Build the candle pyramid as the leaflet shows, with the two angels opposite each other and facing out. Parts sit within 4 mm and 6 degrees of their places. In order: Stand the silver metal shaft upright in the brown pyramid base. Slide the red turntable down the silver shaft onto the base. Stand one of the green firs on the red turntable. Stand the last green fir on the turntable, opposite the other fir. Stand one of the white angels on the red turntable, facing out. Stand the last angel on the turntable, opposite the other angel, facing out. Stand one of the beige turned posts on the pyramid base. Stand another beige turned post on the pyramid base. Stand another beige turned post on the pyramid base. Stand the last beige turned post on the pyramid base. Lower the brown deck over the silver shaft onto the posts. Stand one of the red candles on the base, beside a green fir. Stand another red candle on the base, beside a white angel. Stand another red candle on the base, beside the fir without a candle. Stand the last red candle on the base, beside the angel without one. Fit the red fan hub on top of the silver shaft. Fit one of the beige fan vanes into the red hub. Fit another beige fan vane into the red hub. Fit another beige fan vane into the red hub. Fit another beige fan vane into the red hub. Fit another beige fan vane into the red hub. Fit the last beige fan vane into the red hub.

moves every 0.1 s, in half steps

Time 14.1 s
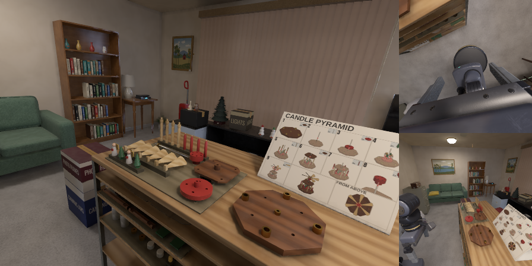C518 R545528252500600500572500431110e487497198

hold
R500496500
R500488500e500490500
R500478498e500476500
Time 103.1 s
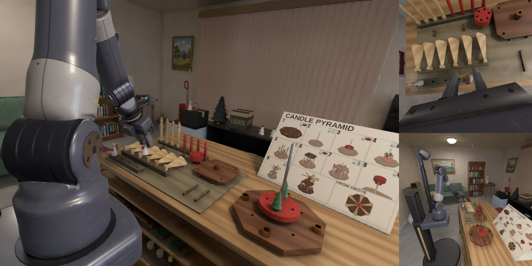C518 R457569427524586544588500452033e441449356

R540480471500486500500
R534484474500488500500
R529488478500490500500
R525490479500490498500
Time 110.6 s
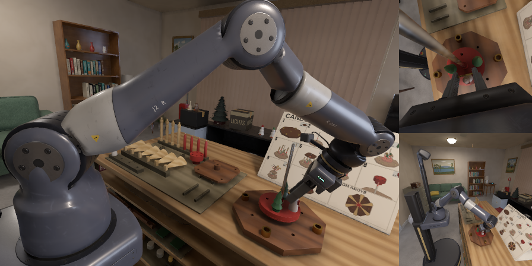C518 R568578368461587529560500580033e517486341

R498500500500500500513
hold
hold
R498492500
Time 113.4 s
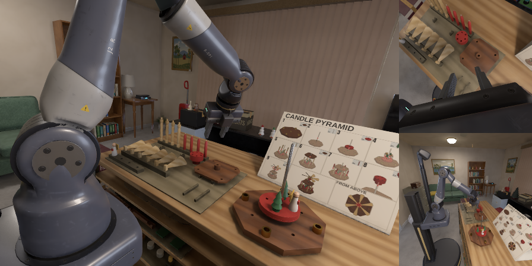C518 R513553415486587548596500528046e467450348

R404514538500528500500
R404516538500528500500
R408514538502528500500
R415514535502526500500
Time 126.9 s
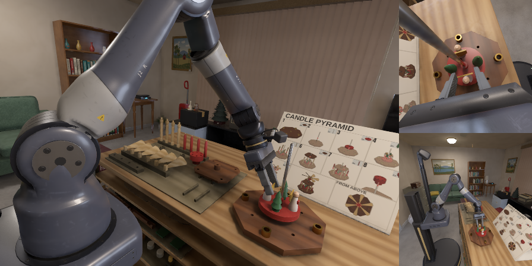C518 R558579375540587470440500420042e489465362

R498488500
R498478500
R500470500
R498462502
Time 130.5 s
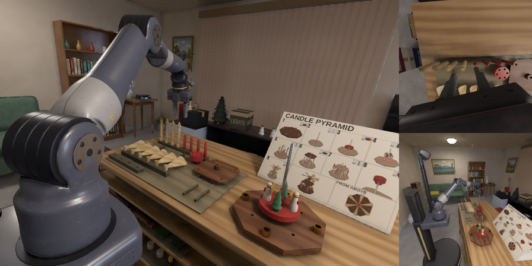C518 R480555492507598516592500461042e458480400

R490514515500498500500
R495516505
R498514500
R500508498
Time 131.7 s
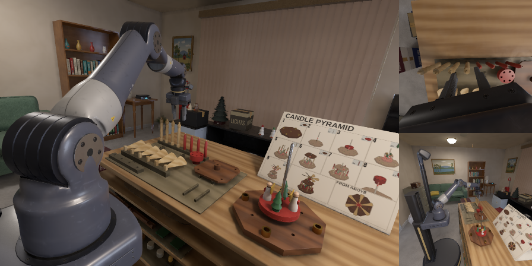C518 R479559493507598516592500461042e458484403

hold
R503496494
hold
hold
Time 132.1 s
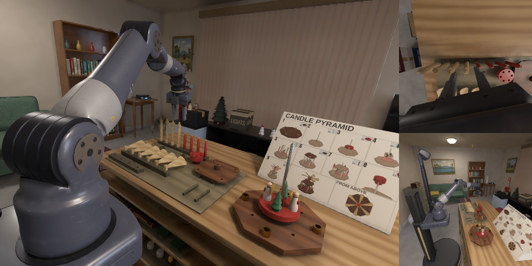C518 R479559493507598516592500461042e458483403

R501512496500500500489
R501528496
R501536496
R500536498
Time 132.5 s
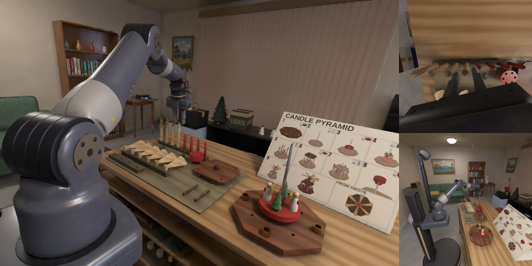C518 R479565493507598516592500461031e458485404

R501530496
R501522496
R501514496
R500510498
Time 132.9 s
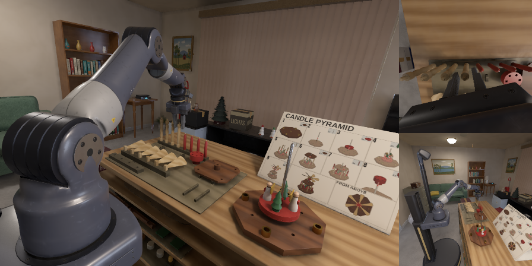C518 R479570493507598516592500461031e458486405

R500504498
hold
R501498496
hold
R501498496502500500480
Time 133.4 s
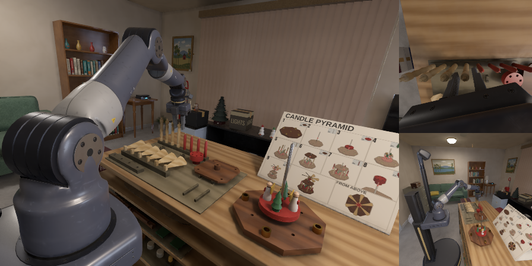C518 R479571493507598516592500461029e458487405

hold
hold
hold
R500496498
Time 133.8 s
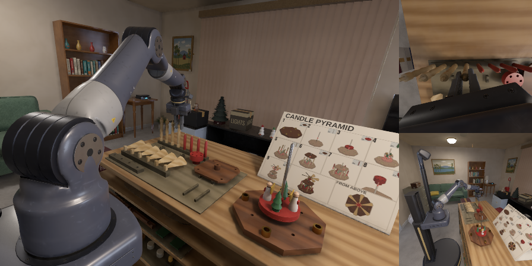C518 R479571493507598517592500461016e458486405

R500486498
R499478496498500500500
R497470492
R494466487
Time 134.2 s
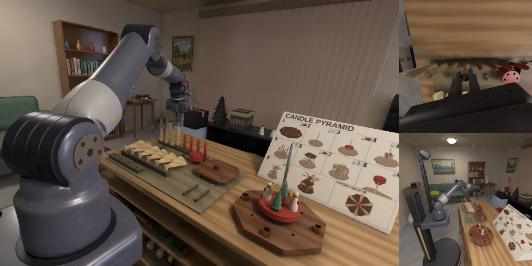C518 R479566492507598516592500461016e458485404

R494460469
R499456449
R518456428500498500500
R538462414500496500500
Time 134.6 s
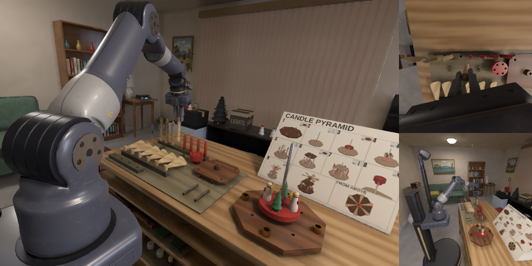C518 R481558480507598516593500462016e457474395

R554472410500494500500
R564480414500494500500
R570486416498494500500
R575490419498494500500
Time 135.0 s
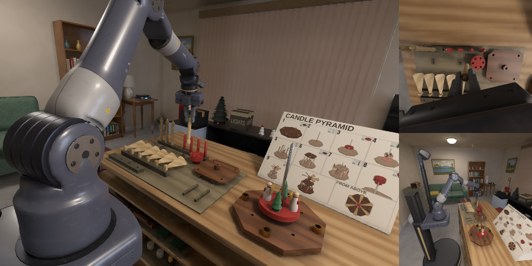C518 R495554462506598516594500467016e461464382

R581494424500496500500
R582496428500496500500
R584500430500494500500
R588502433500494500500
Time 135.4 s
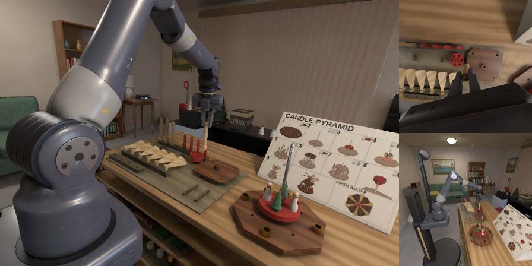C518 R513554447505598517596500471016e468460373

R589502435498494500500
R589504437498494500500
R589504439500494500500
R591504439500494498500
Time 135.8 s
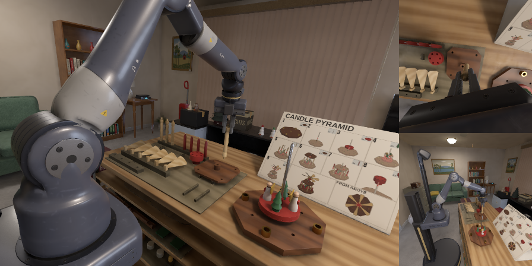C518 R533555434504598517597500475016e477461369

R589504439500494498500
R587506437500496500500
R586506433500496500500
R584504430500494498500
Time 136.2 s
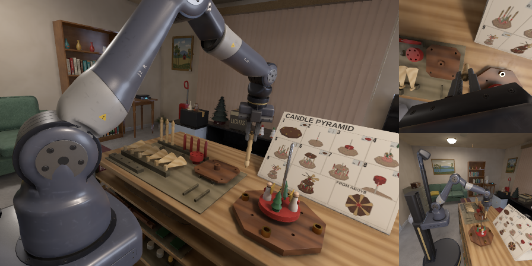C518 R552556420503598517598500479016e487465364

R580502428500494498500
R577502423498494500500
R573502419498494500500
R568502414500494500500
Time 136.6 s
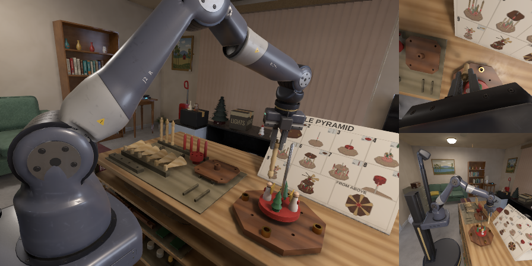C518 R569557403503599517599500484016e496469359

R560502409500494500500
R555502408500496498500
R546506411500496498500
R535512418
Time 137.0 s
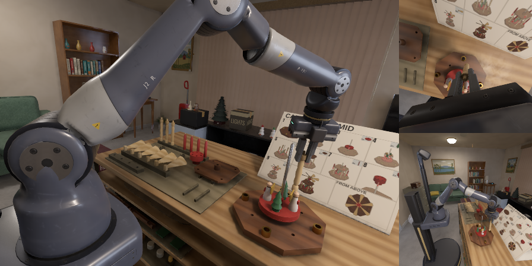C518 R581559384502598518599500488016e503472350

R523516436
R510518453
R500520472
R496520485
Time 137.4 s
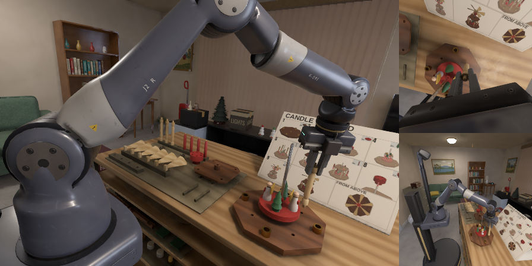C518 R583563375502598518599500488016e506473346

R497516496
R498512500
hold
R498500500
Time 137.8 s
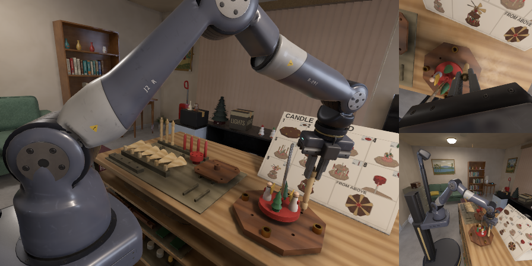C518 R583565375503598517599500488016e506474346

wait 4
R498498500
R496498501
hold
hold
R498500500
hold
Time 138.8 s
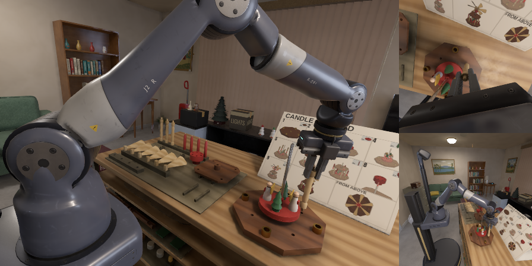C518 R582565375503598517599500488016e506473346

hold
R498502500
R498504500
R498506500
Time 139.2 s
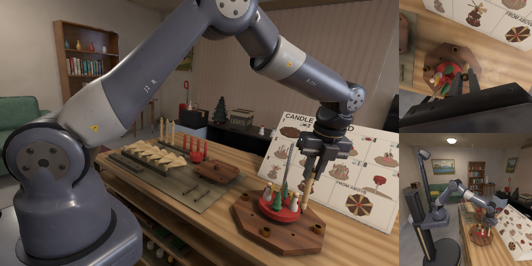C518 R582566375503598517599500488016e506474346

R498508498
R498510498
R498508500
R498508500
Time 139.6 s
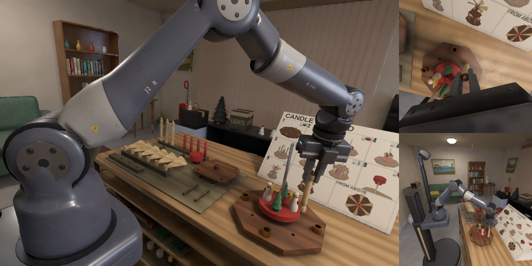C518 R582568375503598517599500488016e507474346

R498506500
R498506498
R498506498
R500504500
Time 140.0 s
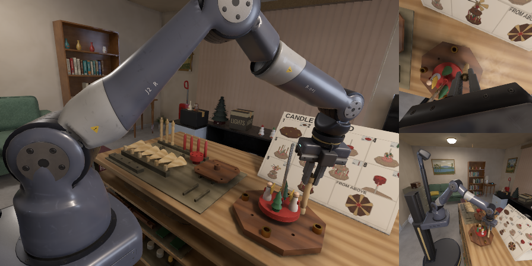C518 R582570375502598517599500488016e507475346

R500502500
R498500500
hold
R498500500500498500515
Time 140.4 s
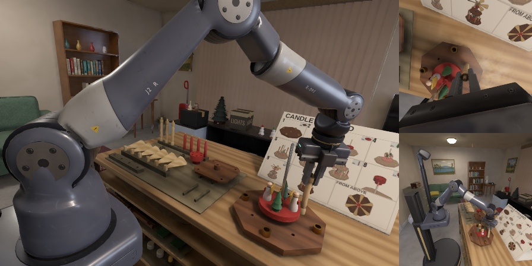C518 R582570375503598517599499488016e508475346

hold
hold
hold
hold
R498490500
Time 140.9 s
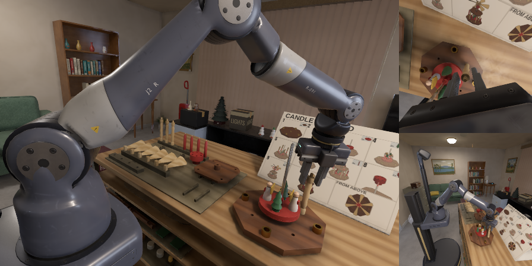C518 R582570375502598517599500489031e508475346

R498480500500502500500
R500470500
R498464500
R494454503
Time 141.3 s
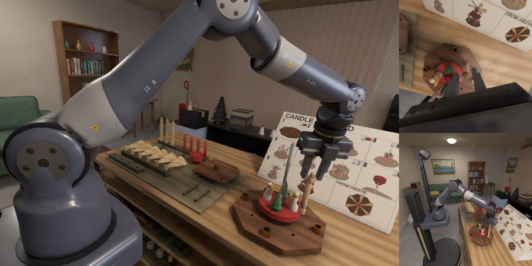C518 R583565375502598517599500488031e506474346

R487444510
R470444530
R449452552502500500500
R436466568
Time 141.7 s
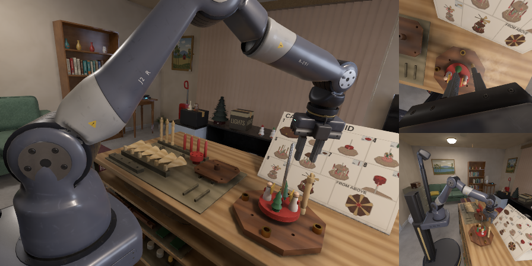C518 R576554382502598518599500488031e499467348

R431480576502500500500
R429492579504500501500
R429496577504500499500
R429498577504500499500
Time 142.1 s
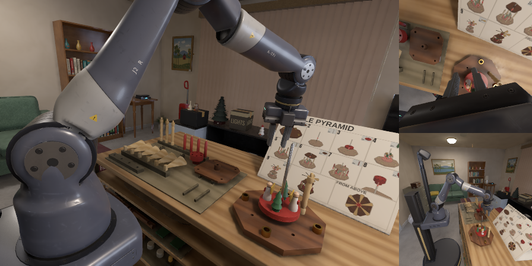C518 R561551399503598520599499488031e489462353

R429498579504500501500
R429498579504500501500
R429500577504500501500
R429500577506500501500
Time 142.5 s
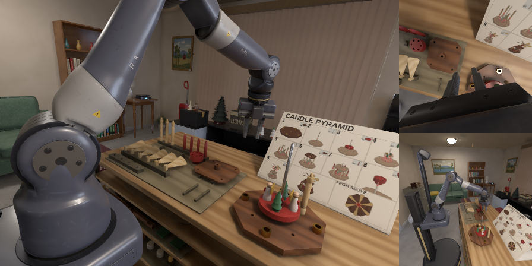C518 R546551417503597522599499487031e481459359

R427500579
R427498579504500501500
R429498577504500499500
R429500575504500499500
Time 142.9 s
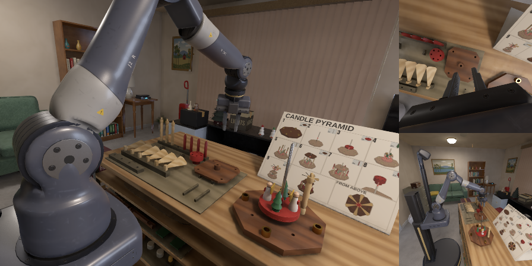C518 R530551434504597525599499487031e475458365

R427500577506500501500
R427500577
R429498575504500501500
R429498577506500499500
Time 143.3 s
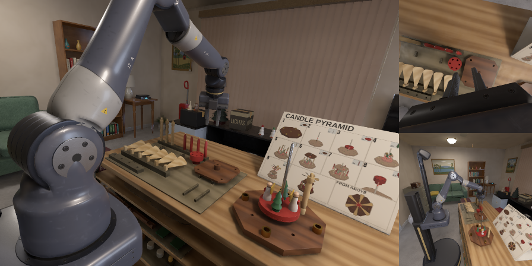C518 R514552451504596527599500487031e470460372

R427498577
R427500577504500501500
R429500577504500501500
R431498576504500501500
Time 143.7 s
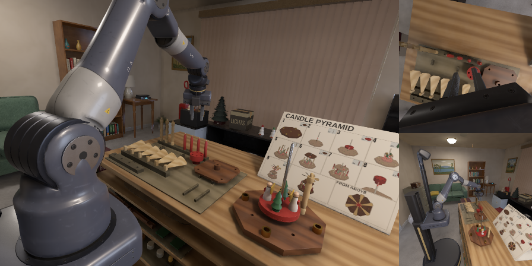C518 R499552469504595530599500487031e464463380

R429498577506500501500
R429500577
R429502577504500499500
R434506572504500499500
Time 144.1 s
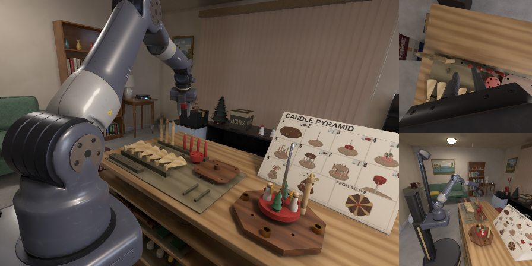C518 R483552487505594533599500486031e459470390

R441510563504500501500
R453514548
R467516534
R479514519
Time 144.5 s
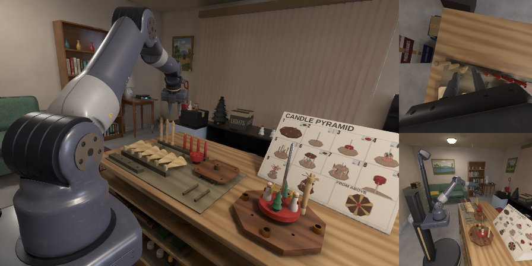C518 R472556498505594534599500486031e455477399

R487512510
R493512505
R498510500
R500506498
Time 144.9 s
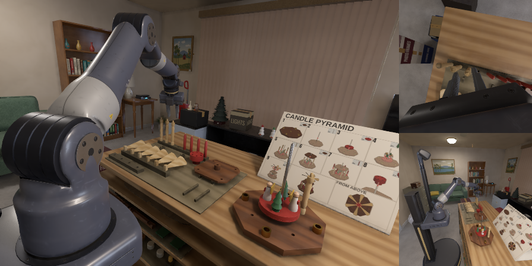C518 R470559500505594534599500486031e454479401

hold
hold
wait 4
R503496494
hold
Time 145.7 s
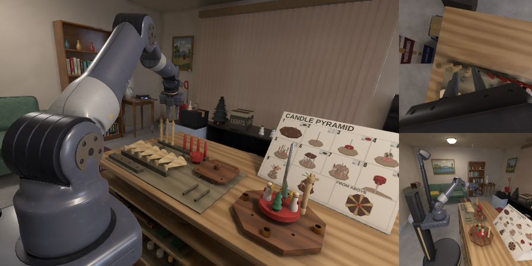C518 R470559500505594534599500486031e454479401

R503496494
hold
hold
R500514498
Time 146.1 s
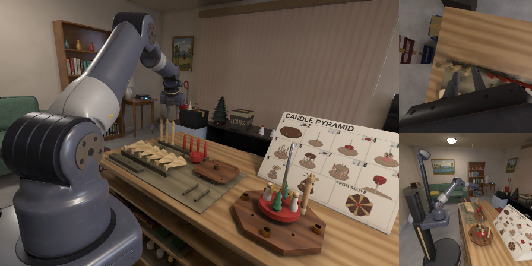C518 R471559500505594534599500486031e454479400

R500530498
R501536496
R501534496
R501530496
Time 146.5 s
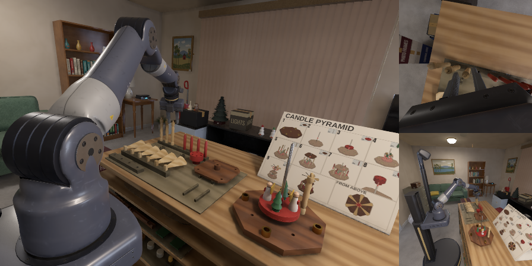C518 R471567500505594534599500486031e454481402

R500522498
R501514496
R501510496
hold
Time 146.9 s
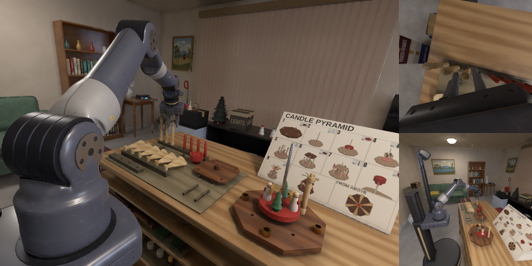C518 R471571500505594534599500486031e455483403

hold
R500498498
hold
R501498496500500500480
hold
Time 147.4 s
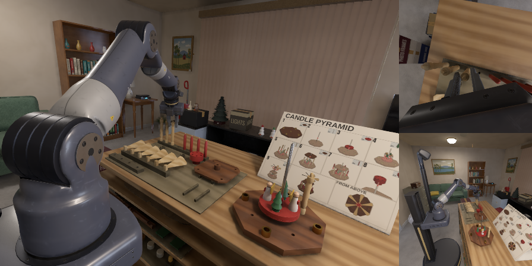C518 R471571500505594534599500486021e455483403

hold
hold
R500496498
R501488496
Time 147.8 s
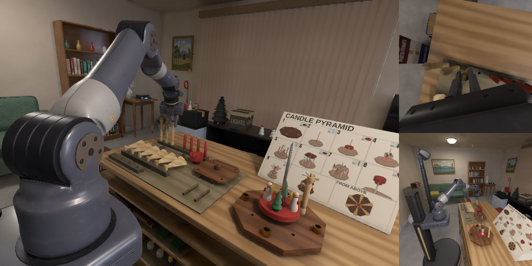C518 R471571500505594534599500486016e455483403

R501478496
R501470492
R502466486
R508462469
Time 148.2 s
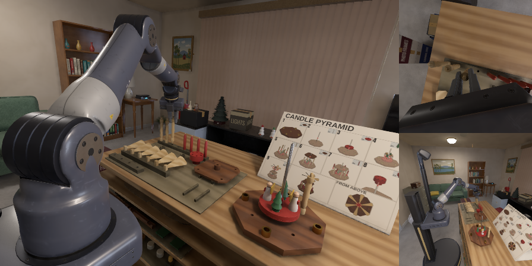C518 R471564498505594534599500486016e454480401

R517462452
R527464431
R538470414
R547480405
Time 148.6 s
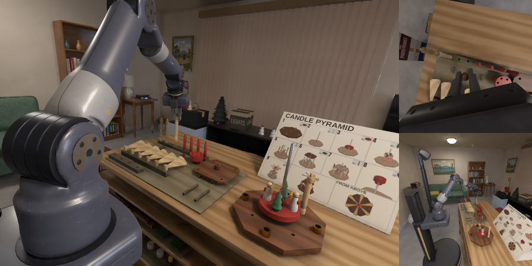C518 R478558483505594535599500486016e456468390

R551492408
R551496404
R549498404
R547498401
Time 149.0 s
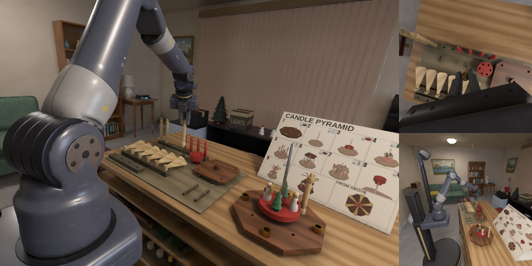C518 R489557462504594534599500486016e459459376

R545498401
R543498401
R539500402
R539500400
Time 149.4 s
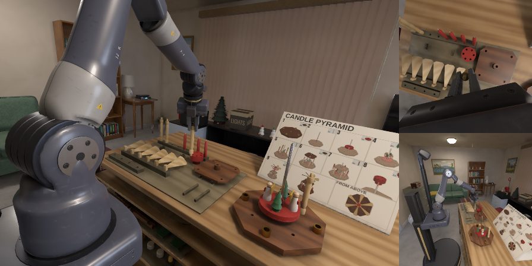C518 R498557441504594534599500487016e461453364

R540498398500498500500
R537498400
R537500402
R537500402
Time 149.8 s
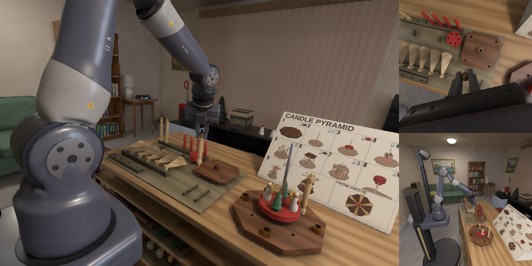C518 R506557419504594535599500487016e460449352

R537498400
R540498398
R541500401
R545500403
